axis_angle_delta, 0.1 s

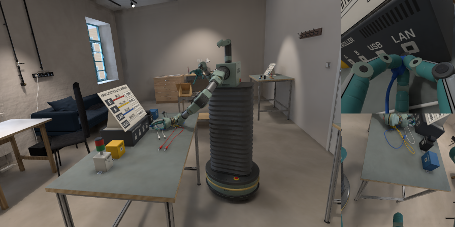R 379 -83 340, 3 87 -49, 100 -4 1, 142, tips 0 -82 147, 71 41 147, -71 41 147. L 488 652 48, 71 70 -7, 70 -72 -3, 10, tips 0 17 148, 10 3 145, -11 2 145. Base. Camera -360 1867 546, 47 -84 -27, -88 -46 -9

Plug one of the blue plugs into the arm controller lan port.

right position: 0.0 0.0 0.0; rotation: 0.63 -0.78 0.03 0.1
left position: 1.2 0.4 -0.1; rotation: 0.11 -0.04 -0.99 3.5; gripper: 2.1; thumb: 0.0 -0.4 -0.1; index: -2.9 0.7 -2.1; middle: 2.9 0.6 -2.0
base: 0.0 0.0 0.0
